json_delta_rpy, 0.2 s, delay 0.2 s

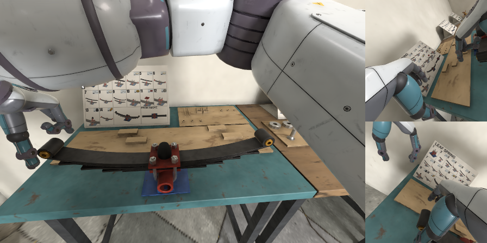R 582 312 153, 0 0 -100, 100 -2 0, 75, tips 21 -7 153, 21 123 154, 9 54 93. L 711 493 185, 17 -20 -97, -63 73 -26, 73, tips 21 -12 153, 30 -105 155, 6 -105 155. Base. Head -4 31. Camera 271 -6 389, 85 -6 -52, -7 -100 0

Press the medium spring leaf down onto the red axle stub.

{"right": {"position": {"x": -2.7, "y": -2.1, "z": 25.3}, "grip": 0.71}, "left": {"grip": 0.90, "thumb": {"thumb_x": -0.1, "thumb_y": 7.1, "thumb_z": 0.2}, "index": {"index_x": 0.0, "index_y": -7.3, "index_z": 0.1}, "middle": {"middle_x": 0.0, "middle_y": -7.1, "middle_z": 0.1}}}
